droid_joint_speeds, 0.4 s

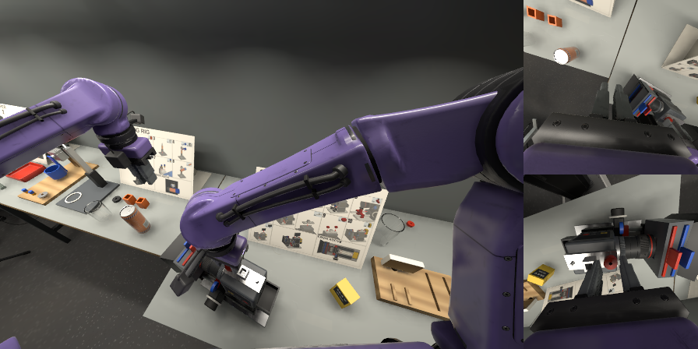R joints 147 -1 66 115 -19 -64 126, 281 71 1088, 0 0 -100, 40 92 0, 33. L joints 131 60 66 102 -27 -122 -110, 479 300 1185, 0 0 -100, -18 -98 0, 12. Torso joints 819. Base. Camera 131 -3 1537, 70 -3 -71, -4 -100 0

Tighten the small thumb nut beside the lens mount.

[-0.53, 0.20, 0.33, 0.00, -0.45, -0.46, -1.49, 0.65, 0.00, 0.01, 0.00, 0.01, 0.00, 0.00, 0.00, 0.87, 0.000, 0.000, 0.000, 0.000]
